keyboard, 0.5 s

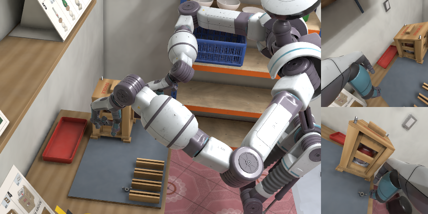R 36 1144 1688, -5 100 1, -95 -6 32, 11, tips 22 36 153, 23 80 154, 8 54 93. L -136 954 1250, 0 100 0, 85 0 -53, 32, tips 21 -22 153, 22 -94 155, 9 -54 93. Base. Camera 1259, 4 56 83, 100 -7 0

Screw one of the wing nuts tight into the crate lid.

R> d1 f41 w1 e1 thumb 0 -4 1 index -1 5 1 middle 0 0 1
